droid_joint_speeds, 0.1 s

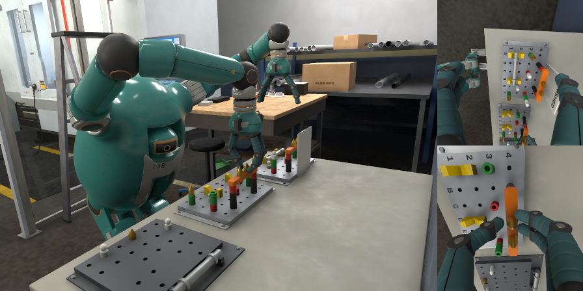R joints 138 50 -102 94 116 -77 66, 504 -68 106, 1 -2 -100, 100 0 1, 16, tips 0 -17 146, 12 14 146, -12 18 147. L joints 137 97 -86 109 -63 104 43, 417 333 226, 0 0 -100, 100 -1 0, 126, tips 0 75 145, 12 -74 147, -12 -74 147. Torso joints 406. Base. Camera 908 -757 390, -56 78 -27, 82 57 -4

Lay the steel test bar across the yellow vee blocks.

[0.00, 0.00, 0.00, 0.00, 0.00, 0.00, 0.00, 0.85, 0.000, 0.000, 0.000, 0.000, 0.000, 0.000, 0.000, 0.000, 0.000, 0.00, 0.00, 0.00, 0.00, 0.00, 0.00, 0.00, 0.00, 0.000, 0.000, 0.000, 0.000, 0.000, 0.000, 0.000, 0.000, 0.000, 0.000, 0.000, 0.000, 0.00]
